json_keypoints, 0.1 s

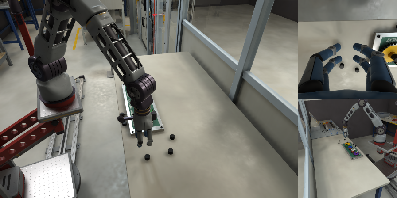R 560 -458 930, 0 0 -100, 21 98 0, 29, tips 19 -23 147, 18 22 146, -18 23 147, -18 -23 146. Base. Camera 358 -970 1548, 33 73 -60, 91 -41 0
{"arm": {"points": [560.1, -458.8, 1049.9, 555.2, -482.4, 929.8, 565.7, -434.3, 930.0], "thumb": [18.7, -23.0, 146.7], "index": [18.4, 22.3, 146.4], "middle": [-18.4, 23.3, 147.0], "ring": [-18.4, -23.2, 146.2]}, "base": [0.0, 0.0, 0.000]}

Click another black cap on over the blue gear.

{"arm": {"points": [546.2, -489.7, 1029.6, 541.0, -514.0, 909.7, 551.5, -466.0, 909.5], "thumb": [18.7, -22.7, 145.9], "index": [18.4, 22.2, 146.0], "middle": [-18.4, 23.2, 147.1], "ring": [-18.4, -23.6, 146.6]}, "base": [0.0, 0.2, 0.000]}
